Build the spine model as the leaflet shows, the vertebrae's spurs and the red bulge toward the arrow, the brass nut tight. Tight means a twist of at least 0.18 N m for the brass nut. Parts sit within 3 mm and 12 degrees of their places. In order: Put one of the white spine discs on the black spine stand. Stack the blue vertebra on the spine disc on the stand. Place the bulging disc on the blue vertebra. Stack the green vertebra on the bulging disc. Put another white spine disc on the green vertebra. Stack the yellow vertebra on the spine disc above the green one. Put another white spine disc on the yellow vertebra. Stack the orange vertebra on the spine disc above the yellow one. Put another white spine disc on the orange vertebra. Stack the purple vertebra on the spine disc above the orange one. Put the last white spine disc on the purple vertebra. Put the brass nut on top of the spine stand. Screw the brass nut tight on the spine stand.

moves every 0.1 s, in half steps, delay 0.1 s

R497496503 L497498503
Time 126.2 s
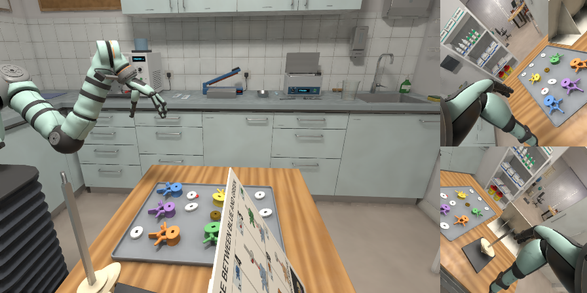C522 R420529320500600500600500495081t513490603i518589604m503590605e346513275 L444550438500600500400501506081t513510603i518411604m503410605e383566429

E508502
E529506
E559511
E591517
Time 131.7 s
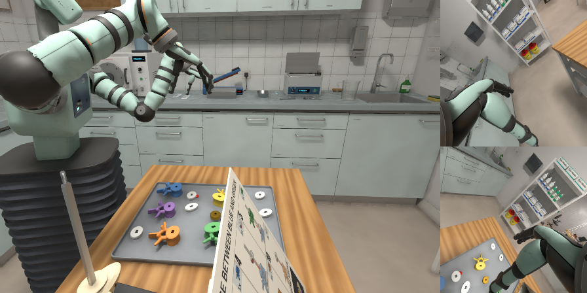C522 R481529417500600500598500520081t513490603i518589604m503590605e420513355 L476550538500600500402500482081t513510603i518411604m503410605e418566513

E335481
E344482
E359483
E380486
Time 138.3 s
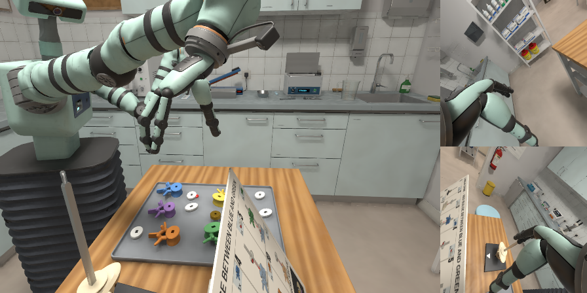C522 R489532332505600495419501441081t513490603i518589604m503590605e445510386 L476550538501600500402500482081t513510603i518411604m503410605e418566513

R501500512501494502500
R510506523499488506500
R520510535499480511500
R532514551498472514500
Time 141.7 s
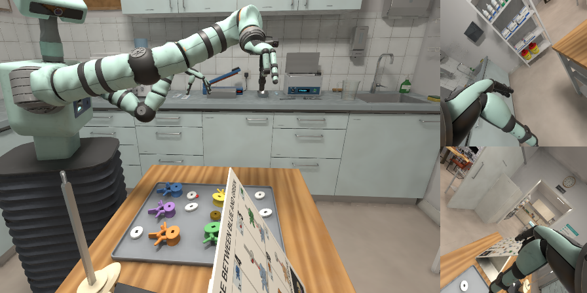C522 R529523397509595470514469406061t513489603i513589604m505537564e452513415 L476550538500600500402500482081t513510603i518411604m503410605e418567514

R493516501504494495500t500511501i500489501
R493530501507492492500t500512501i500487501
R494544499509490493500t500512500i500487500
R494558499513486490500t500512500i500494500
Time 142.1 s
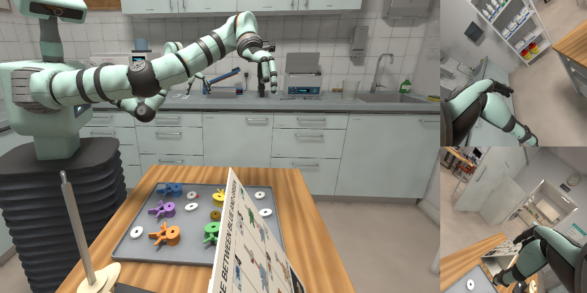C522 R529530397515596475519473406041t513502605i513575605m505537563e453523406 L476550538500600500402500482081t513510603i518411604m503410605e418567514

R493570498515482486500t500505500i500495500
R493576498516482485500i500499500
R496578498519482485500t500511499i500487499m500500498e475554436
R497578500520482487500t500501500i500497500m500500499e471544439
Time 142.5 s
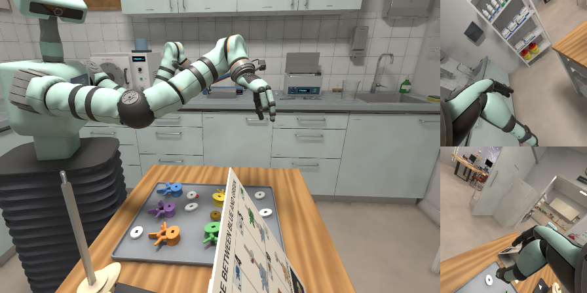C522 R529547397528595490529482406030t513510605i513568605m505537562e449539391 L476550538500600500402500482081t513510603i518411604m503410605e418567514

R496576501519482488500t500507500i500492500e471540446
R498576501519484488500t500498500i500504500m500500501
R500578500519484488500
R500578497517486489500t500497500
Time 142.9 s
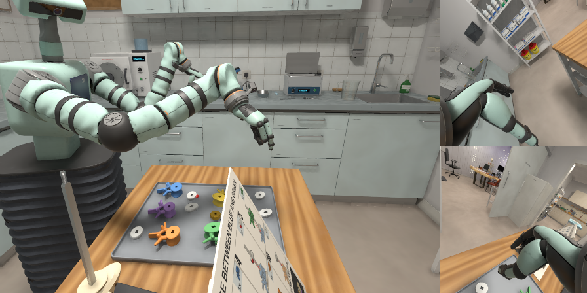C522 R530565397537593507539491409026t513513604i513566605m505537562e442548380 L476550538500600500402500482081t513510603i518411604m503410605e418567514

R502580499515486491500
R502576499514488492500
R502576499512490493500
R503578500509490493500
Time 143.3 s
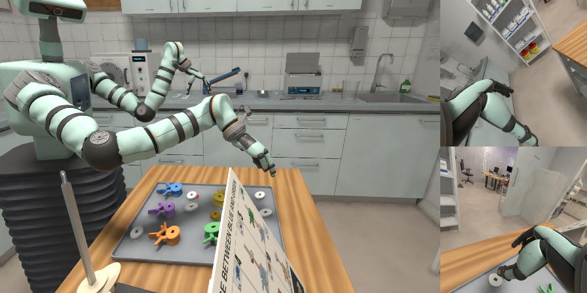C522 R531583397541589520547498412029t513511605i513568605m505537562e435556375 L476550538500600500402500482081t513510603i518411604m503410605e418567514

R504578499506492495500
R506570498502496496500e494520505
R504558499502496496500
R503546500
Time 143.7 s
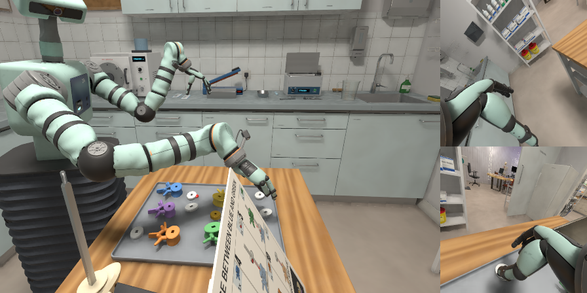C522 R533599397543587525551499414029t513511605i513568605m505537562e433561375 L476551538500600500402500482081t513510603i518411604m503410605e418567514

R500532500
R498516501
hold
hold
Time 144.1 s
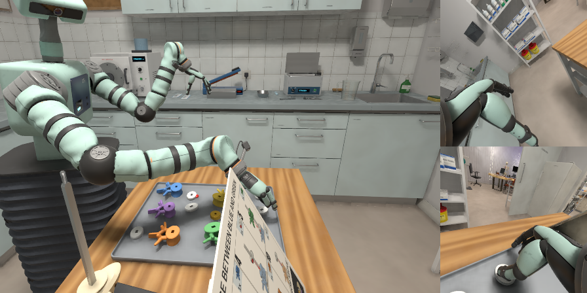C522 R533604397543587525552500414029t513511605i513568605m505537562e433563376 L476550538500600500402500482081t513510603i518411604m503410605e418567514

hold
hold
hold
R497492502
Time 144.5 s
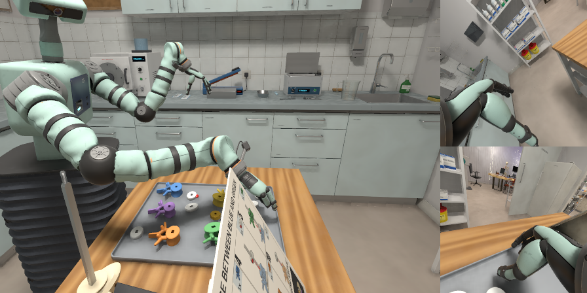C522 R533604397543587525551500414029t513511605i513568605m505537562e433563376 L476550538500600500402500482081t513510603i518411604m503410605e418567514

hold
hold
R492496506
R489496511500502500500
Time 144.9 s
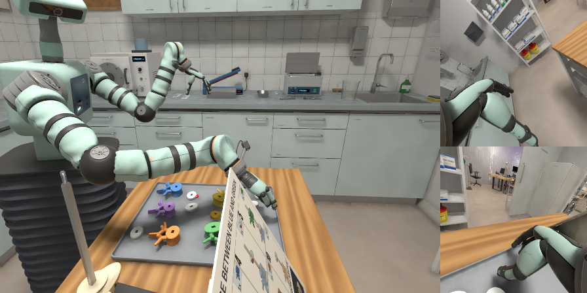C522 R533604397543587525551499414029t513511605i513568605m505537562e433563376 L476550538500600500402500482081t513510603i518411604m503410605e418567514

R484498515500504500500
R480498520500506500500
R477498526500508500500
R474500528500508500500
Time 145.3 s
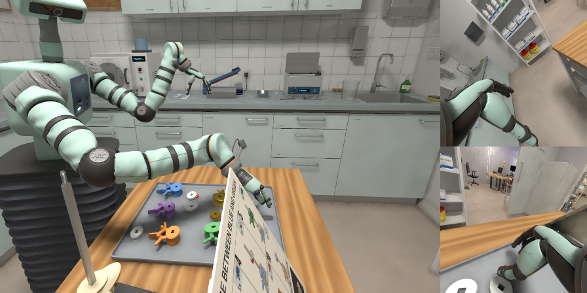C522 R529604401544587523548500412029t513511605i513568605m505537562e432566377 L476550538500600500402500482081t513510603i518411604m503410605e418567514

R472504529500508500500
R474506528500508500500
R479508521500506500500
R487512515500504500500
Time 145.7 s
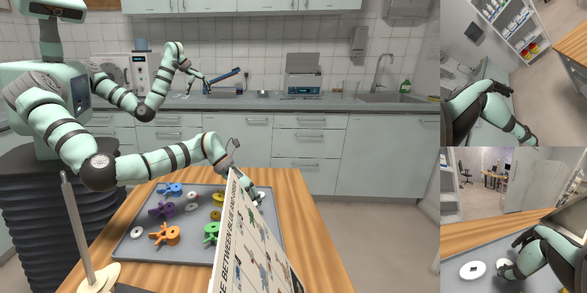C522 R524606407545587521543500410029t513511605i513568605m505537562e430570379 L476550538500600500402500482081t513510603i518411604m503410605e418567514

R493514508
R497510502
R497504500
hold
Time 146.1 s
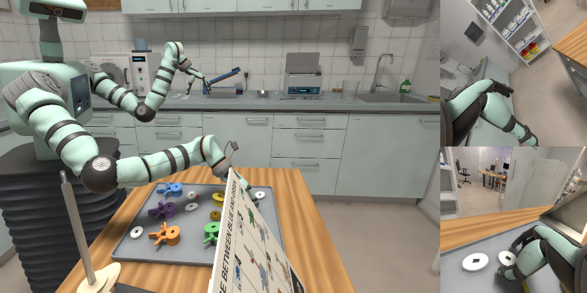C522 R523609407546587521542500409029t513511605i513568605m505537562e430571380 L476550538500600500402500482081t513510603i518411604m503410605e418567514

hold
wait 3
R497498502
R497500502
hold
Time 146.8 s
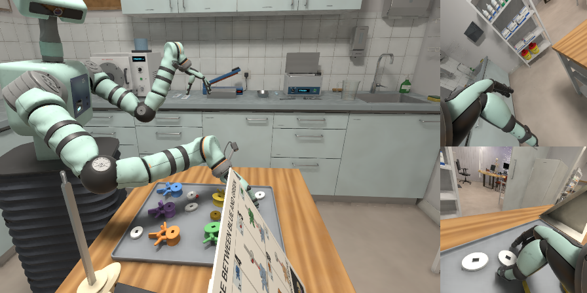C522 R523610407545587521542500409029t513511605i513568605m505537562e430571380 L476550538500600500402500482081t513510603i518411604m503410605e418567514

R498498501
R497498500
R496498501
R497498502
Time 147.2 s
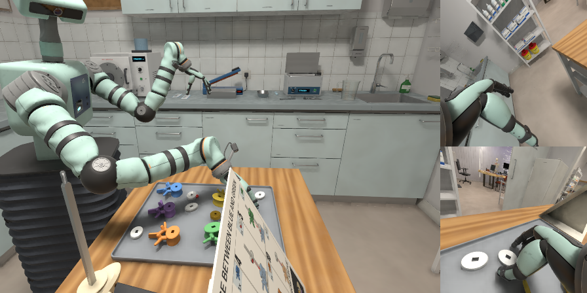C522 R523610407545587521542500409029t513511605i513568605m505537562e430571380 L476550538500600500402500482081t513510603i518411604m503410605e418567514

R497498502
R498498501
R498498501
R497498502500502500500
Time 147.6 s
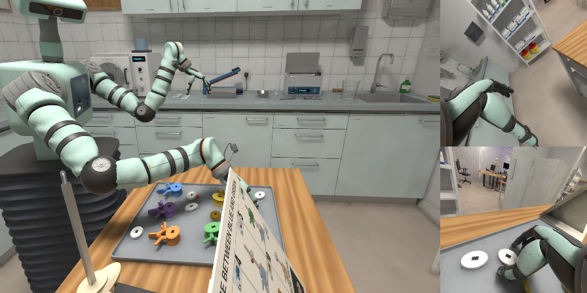C522 R523611407545587521542500409029t513511605i513568605m505537562e430571380 L476550538500600500402500482081t513510603i518411604m503410605e418567514

Re504494502
R497498500
R497498500
R496500501
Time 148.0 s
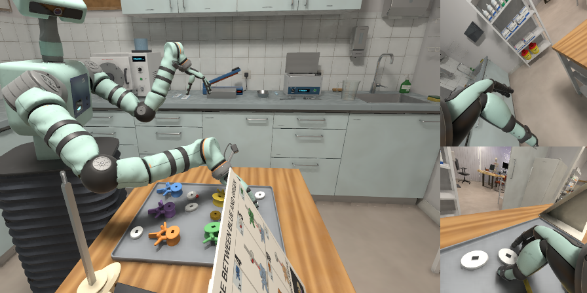C522 R523611407546587520541500409029t513511605i513568605m505537562e430571380 L476550538500600500402500482081t513510603i518411604m503410605e418567514

R497500502
hold
R498498501
hold
R496500501
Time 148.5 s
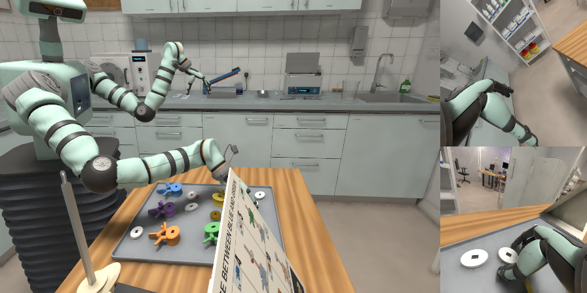C522 R523612407546587520541500409029t513511605i513568605m505537562e430571380 L476550538500600500402500482081t513510603i518411604m503410605e418567514

hold
R498496501t499500500
hold
Rt498500500
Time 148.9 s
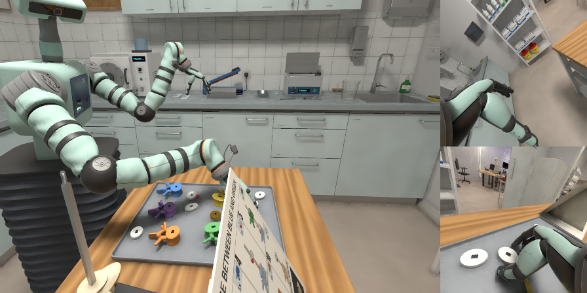C522 R523612407546587520541500409029t513511605i513568605m505537562e430571380 L476550538500600500402500482081t513510603i518411604m503410605e418567514

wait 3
Rt499503500i500497500
Rt499505500i499495500
Ri500495500
Rt500505500i500495500
Rt499505500i500496501
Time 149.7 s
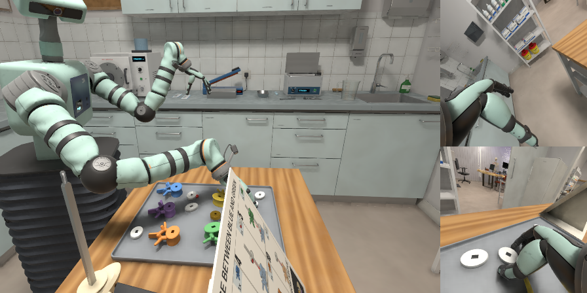C522 R523612407546587521541500409023t513514605i513563605m505537562e430571380 L476550538500600500402500482081t513510603i518411604m503410605e418567514

Ri500496501
Rt499505500i500495500
Rt500505500i500493500
Rt500505500i500495500
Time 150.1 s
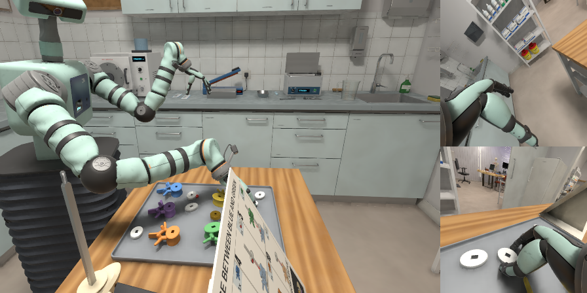C522 R523612407546587520541500409017t513518605i513559606m505537562e430571380 L476550538500600500402500482081t513510603i518411604m503410605e418567514

Rt500504499i500495499
Rt500508498i501491497m500500498
Rt500510497i501489496m500500497
Ri501490497
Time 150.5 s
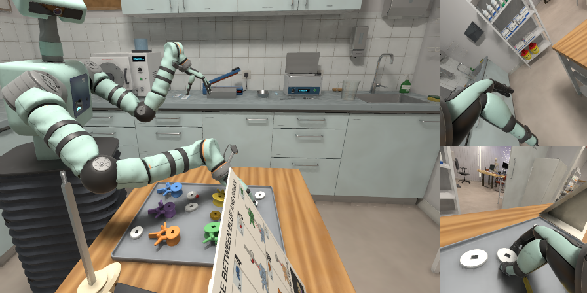C522 R523612407546587520541500409016t513519605i513557605m505537561e430571380 L476550538500600500402500482081t513510603i518411604m503410605e418567514

Rt500511498i501490498m500500497
Rt500508499i501493499
Rt500507499i501494499m500500497
Rt500508499i501492499
Rt500510498i501491498m500500497
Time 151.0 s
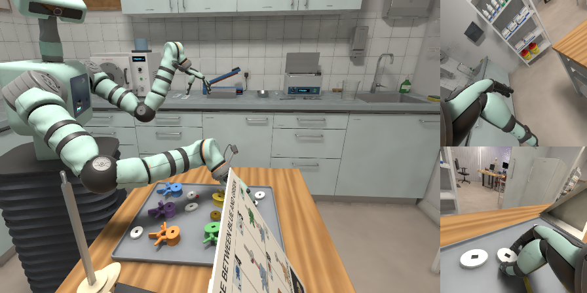C522 R523612407546587520541500409016t513519605i513557606m505537557e430571380 L476550538500600500402500482081t513510603i518411604m503410605e418567514

Rt500511498i501490498
R498496501t500512497i501489497m500500498
R497486502m500501498
R497474502t500510498i501491498
R498458501499500498500t500506499i501494499
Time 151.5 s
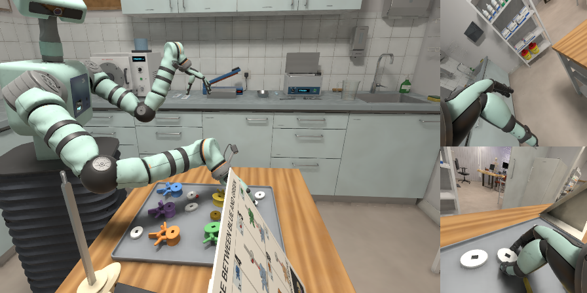C522 R523610407545587520541500409016t512519604i512557606m505537554e430571380 L476550538500600500402500482081t513510603i518411604m503410605e418567514

R498446501t500505499i501495499m500500501
R496434501m500499502
R494424499m500499503
R488420494500496500500t501507499i501494499e507472482
